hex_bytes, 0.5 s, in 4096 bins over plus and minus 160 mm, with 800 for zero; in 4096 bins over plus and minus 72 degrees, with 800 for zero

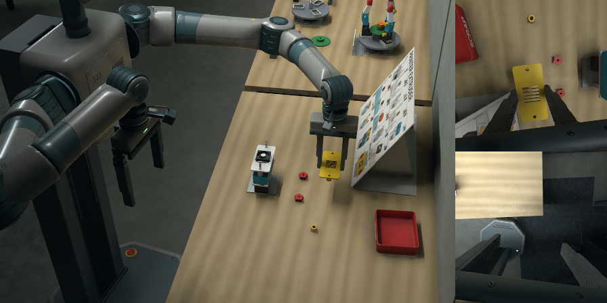R -236 970 1105, 0 100 0, -40 0 -92, 128. L 244 1222 1439, -1 100 0, -98 -1 21, 54. Base. Camera 1333, -3 63 78, 100 5 0

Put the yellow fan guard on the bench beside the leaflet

8008008008008008000008027FBB75800800800A9D800800800
